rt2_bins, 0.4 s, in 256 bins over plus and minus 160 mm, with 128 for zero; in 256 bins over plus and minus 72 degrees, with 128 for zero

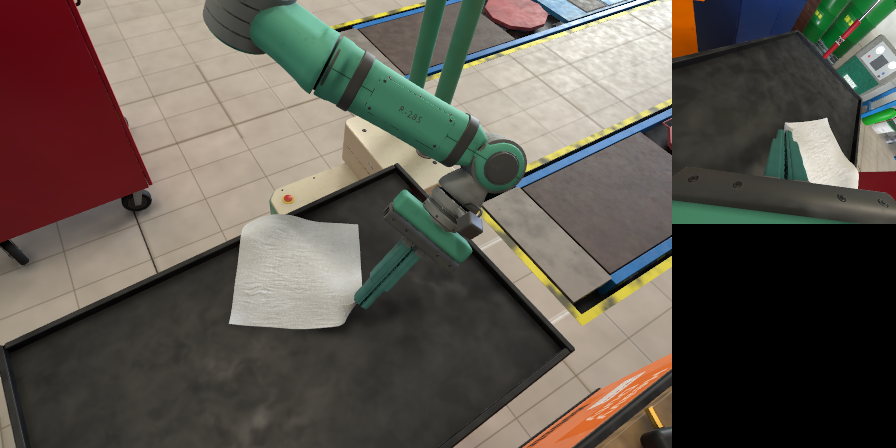R 285 673 966, 73 8 -68, 47 -78 41, 2. Camera 507 898 1583, -33 -48 -81, -87 50 6

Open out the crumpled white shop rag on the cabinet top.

0 86 172 116 122 124 141 249
